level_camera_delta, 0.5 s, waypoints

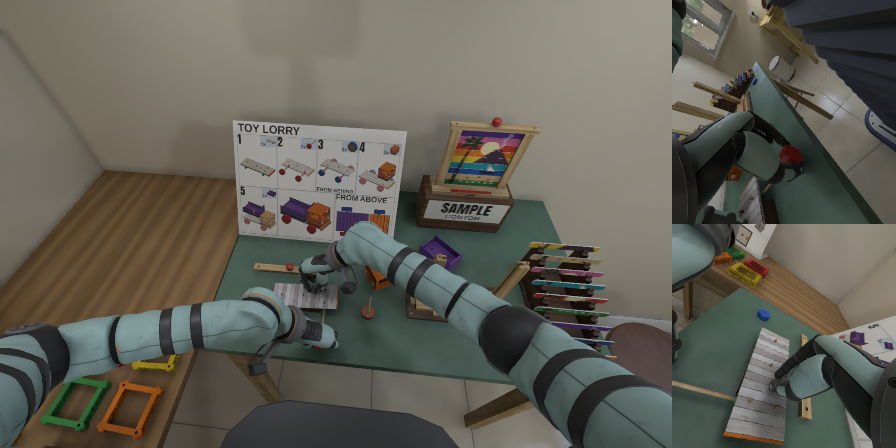R -55 647 341, -8 98 -19, -93 0 36, 0, tips 13 31 104, 14 47 106, 5 37 62. L -31 662 222, 1 98 18, -100 0 5, 15, tips 14 -20 105, 14 -57 105, 6 -38 53. Base. Head 6 49. Camera 685, 0 77 64, 100 0 0

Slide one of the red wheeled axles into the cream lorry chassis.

R501502500500500500501t499498501i500500500m500500500 L501500508501499500486t501486497i502514496m500500500 B500500500 E501500
